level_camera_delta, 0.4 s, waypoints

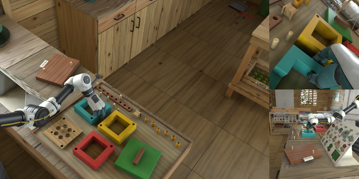R -82 1240 983, 0 100 0, 78 -1 -62, 19, tips 18 39 125, 22 73 128, 3 72 129, -10 40 66, -21 39 60. Base. Camera 1288, 7 72 69, 100 -10 0

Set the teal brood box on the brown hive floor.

R499489502500500500485t501528488i500487498m501486496r500500500l500501500 B500500500
